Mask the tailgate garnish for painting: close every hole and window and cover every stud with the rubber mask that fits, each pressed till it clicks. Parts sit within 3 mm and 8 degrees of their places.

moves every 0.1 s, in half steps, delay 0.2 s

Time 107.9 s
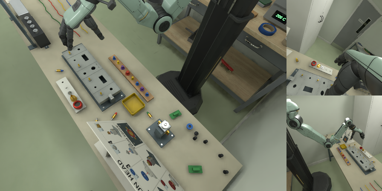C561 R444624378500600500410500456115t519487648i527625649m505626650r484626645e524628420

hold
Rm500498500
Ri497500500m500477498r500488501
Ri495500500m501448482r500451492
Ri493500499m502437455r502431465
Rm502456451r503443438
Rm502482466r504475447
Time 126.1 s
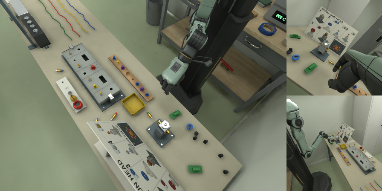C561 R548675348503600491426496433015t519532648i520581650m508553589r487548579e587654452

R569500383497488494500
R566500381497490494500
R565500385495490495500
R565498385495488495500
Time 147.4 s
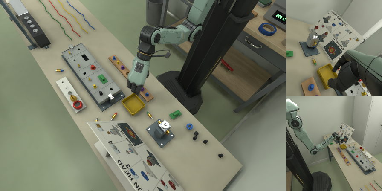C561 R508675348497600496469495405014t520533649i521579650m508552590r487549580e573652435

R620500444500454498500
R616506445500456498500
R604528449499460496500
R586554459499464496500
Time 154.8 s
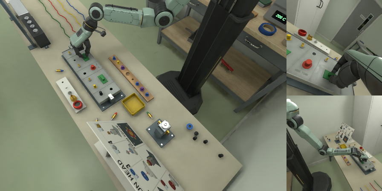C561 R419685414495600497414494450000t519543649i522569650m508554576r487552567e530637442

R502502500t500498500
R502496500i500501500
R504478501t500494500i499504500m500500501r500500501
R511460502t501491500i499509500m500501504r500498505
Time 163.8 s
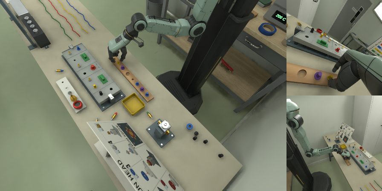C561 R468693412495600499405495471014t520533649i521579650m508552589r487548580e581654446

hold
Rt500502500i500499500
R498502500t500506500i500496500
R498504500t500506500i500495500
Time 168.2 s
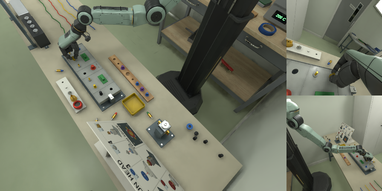C561 R404684408496600495404495471000t520545648i521570650m508554576r487551567e519628437

R502520500
R504524499
R504528499
hold
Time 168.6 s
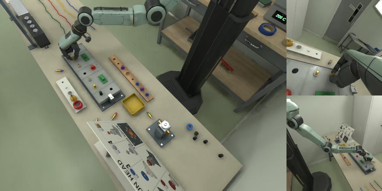C561 R404685408496600495404494471000t519545648i521570650m508554576r487551567e518628437

hold
R502514502t501513496i502487496
R502508502t501504499i501496499
R502504502t500499500i500500499
R502500502i500501500
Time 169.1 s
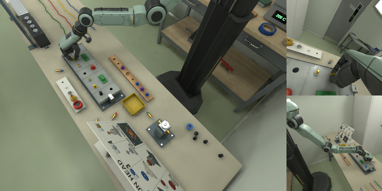C561 R405686408496600495404494471000t519545648i521570650m508554576r487551567e519628437

R502496500t500499500
R502492500t500499500i499500500
R504474499t500497500i499502500
R513456495t500492500i499506499m500499503r500499504
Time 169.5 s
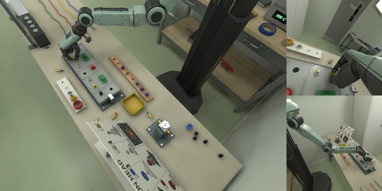C561 R405686408497600495404495471001t519543649i521572650m508554576r487551567e519628437

R540456484t500491500i499509499m500500505r500498506
R564466475i499506500m500497507r500499507
R585478467i500501501m500499508r500499507
R602490460502500500500m500500506r500499506
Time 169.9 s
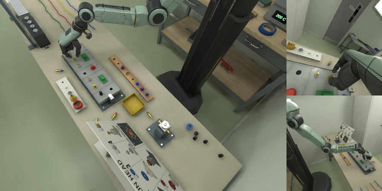C561 R411677406496600495404495471012t519535649i520580649m508553580r487550572e526634437

R616500457m500502504r500499504
R624502455m500500503
R626502455502500498500m500500503r500500501
R626504455
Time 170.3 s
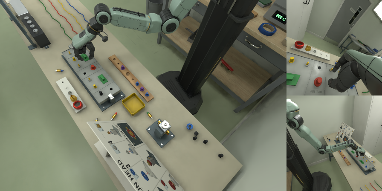C561 R430675399495600495404494471014t519533649i521580650m508552587r487549579e541643436

R626504455502498498500
R628504455502498498500
R628502455502500498500
R626502455502500498500
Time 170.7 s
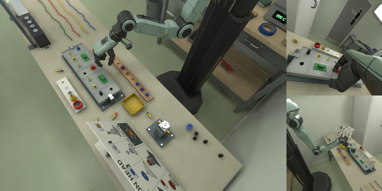C561 R458675389495600497404494471013t519533649i521579650m508552590r487549579e562650437

R620508456
R612526460502498500500
R591546466
R555566479
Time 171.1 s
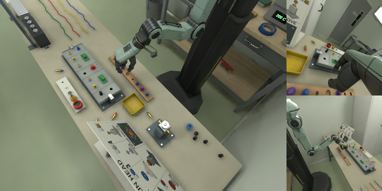C561 R488677378494600498404494472013t519533649i521579650m508552590r487549579e582654444

R524572489
R507558495500500498500
R502538498
hold
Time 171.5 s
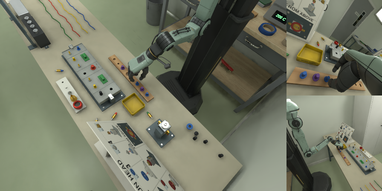C561 R499690374495600499404495471013t519533649i521579650m508552590r487549579e587654449

R500502500
R500500500
hold
R500502500t500503500i500496500
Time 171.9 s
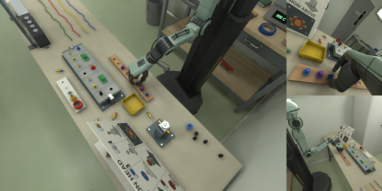C561 R499693374495600499404495471013t519533649i521579650m508552590r487549579e587654449

R500504500t500505500i500494500
Ri500494500
R500502500t500504500i501494500
Rt500504500i501494500
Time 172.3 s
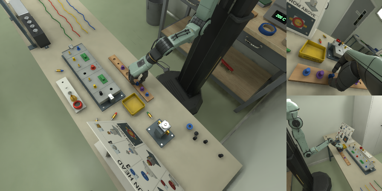C561 R499694374495600499404495471008t519537649i521575650m508552590r487549579e587654449

Rt500504500i501494500
Rt500504500i501494500
Rt500502500i500496499
Rt501508497i501490496m500500497r500500498
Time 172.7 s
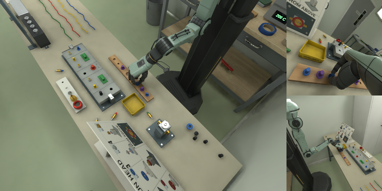C561 R499694374495600499404495471001t519541649i522569651m508552590r487549579e587654449

Rt502515495i503485494m500499496r500500496
R500498500t502518494i503483493m500500496
R500492500t502518494i503483493m500500496r500500497
R500480500m500500496r500500497
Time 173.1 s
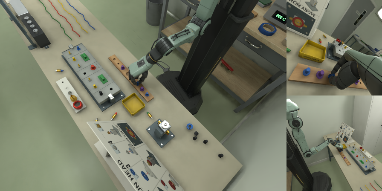C561 R499694374495600499404495471000t519541648i522567650m508552587r487549577e587654449

R500462500i503483494m500500496r500500497
R492442500m500500496r500501497
R474422503m500500496r500501497
R450420506
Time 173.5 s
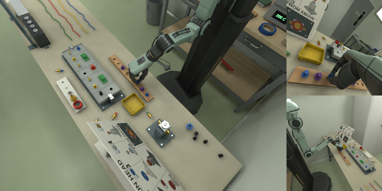C561 R499686374495600498404494471000t519542648i522567650m508552581r487549572e586654448

R418444510m500501497r500501497
R396472512
R387490516
R387498516m500501499r500501499
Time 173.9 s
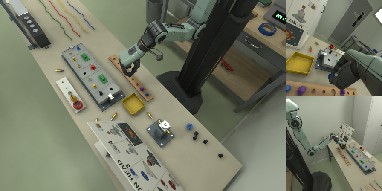C561 R482673376495600498404495471000t519542648i522567650m508553577r487550569e574653438

R387500516
R389500516
R389500516
R387500516
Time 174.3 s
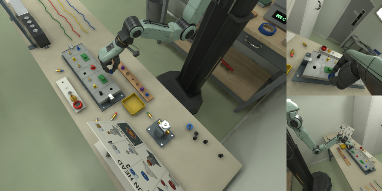C561 R457673380496600499404496471000t519542648i522567650m508554576r487551568e557648432

R387502516
R395506514
R413516513
R434526509
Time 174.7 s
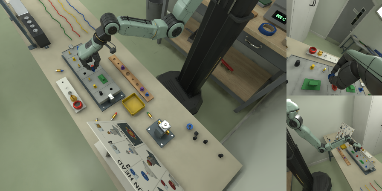C561 R435674383496600499404496471000t519542648i522567650m508554576r487551568e543643429

R464534505
R490532500
R500518498
hold
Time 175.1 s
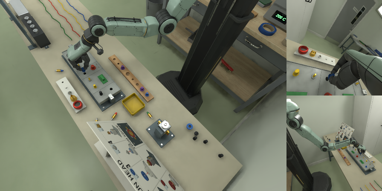C561 R423679385496600499404496471000t519542648i522567650m508554576r487551568e533637428

hold
hold
R500504500
R500506500t503517494
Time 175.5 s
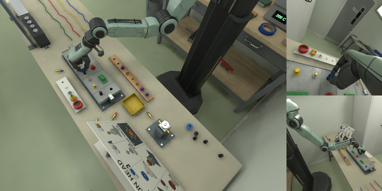C561 R423681384495600499404495471000t519542648i522567650m508554576r487551568e533637428

R500510498
R500514498
R500516500
R500516500
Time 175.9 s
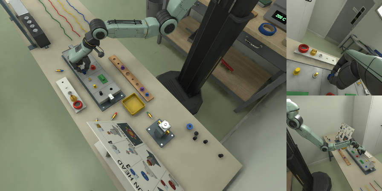C561 R423683384495600499404495471000t520542648i522567651m508554576r487551568e533637428

R500518500
R502520500
R502524500
R502528500
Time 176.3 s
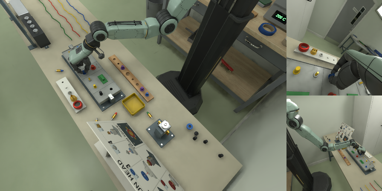C561 R423685384494600498404494471000t520542648i522567651m508554576r487551568e533637428

R502528500
hold
hold
R502514500t501508498i501491497
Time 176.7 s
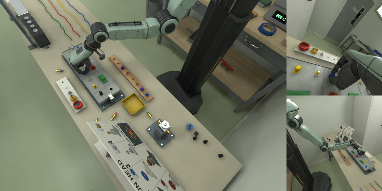C561 R423686384494600498404494471000t519542648i523567650m508554576r487551568e534637428

R502508500t501500500i500499500
R502504500t500499500i500501500
R502500500
R502496502t500499500
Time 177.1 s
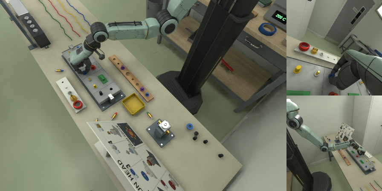C561 R423686384495600498404494471001t519541648i522568651m508554576r487551568e534637428

R502490502i500501500
R506472499t501495500i500504499m500500501r500500501
R516456497500498500500t500491500i498511498m500501504r500498505
R549454490500494498500t501491500i498512498m500499508r500499506
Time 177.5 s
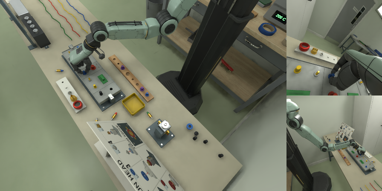C561 R424684384495600499404495471003t519540648i522571651m508554576r487551568e534638428

R586464481500492498500t500495501i498507500m500499505r500499507
R610480477500492500500t500499501m500499507r500499506
R624494476502492500500t500501500i500499501m500498505r500499505
R627502473502492498500r500499503
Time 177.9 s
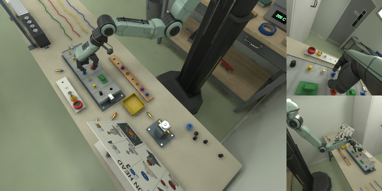C561 R440675381494600498406494466018t519531649i520582650m508553584r487549576e546644430

R627502473499490496500t500501500m499500503
R626502475500488498500
R628502475500488498500
R630502475501488496500
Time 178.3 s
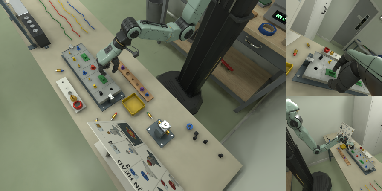C561 R468675375494600498409494460015t519532649i520581650m508552589r487548579e565651435

R630500475502488498500
R627500473500486498500
R627502471499486496500
R625502463499486496500
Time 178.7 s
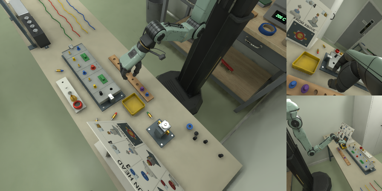C561 R496675369494600498413494451015t519532649i520581650m508552589r487548579e581654443

R621502452500486498500
R610502438500486498500
R602502425499486496500
R593502415499486496500
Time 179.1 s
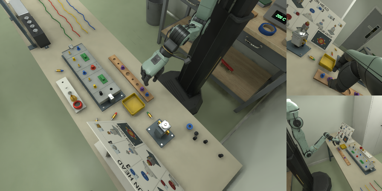C561 R520675361494600498418494444015t519532649i520581650m508552589r487548579e587654449

R589500405500486498500
R591500403500486498500
R591500401500486498500
R589500401499488496500
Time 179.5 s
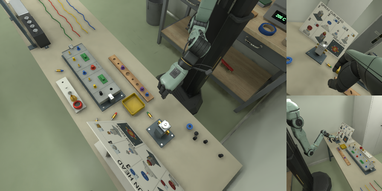C561 R543675340495600497424494435015t519532649i520581650m508552589r487548579e584654441

R589500401499488496500
R589500403498488498500
R589502403498488498500
R589504403500488498500
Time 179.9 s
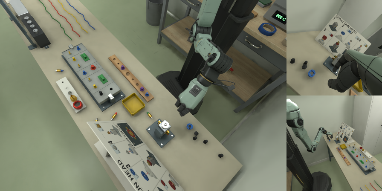C561 R560675321496600497430495429015t519532649i520581650m508552589r487548579e584652428

R587508404500488498500
R577532416498490498500
R564560432498490498500
R539574460498492498500
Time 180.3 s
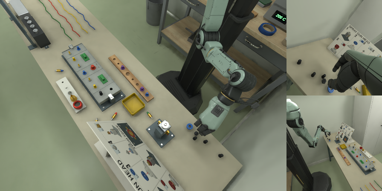C561 R580679298496600497436496423015t519532649i520581650m508552589r487548579e590646408

R517574482498492498500
R505562495
R500546500
R498524500
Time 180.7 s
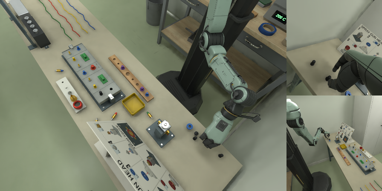C561 R586692292497600498440496420015t519532649i520581650m508552589r487548579e591645405

R498508500
R500502500498498500500
R500500500
hold
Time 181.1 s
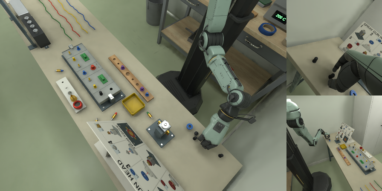C561 R586697292497600497441495420015t519532649i520581650m508552589r487548579e591645406

Rt500501500i500498500
R498504500t500505500i500495500
R496506499i500494500
R498504498t500505500i500494500
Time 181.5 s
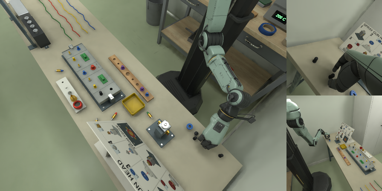C561 R586697292497600496441495419013t519534649i521579650m508552589r487548579e591645406

Rt500504500i501494500
R500500500t500504500i501494500
Rt500504500i501494500
Rt500505500i501494500
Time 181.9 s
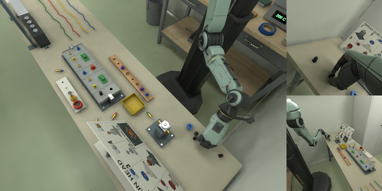C561 R585698292497600496441495419004t520539649i521572650m508552589r487548579e591645406

Rt500503499i500496499
Rt501510497i501490496m500500497r500500498
R500500500t502517494i503484493m501500496r500500496
R500494500t502518493i503483493
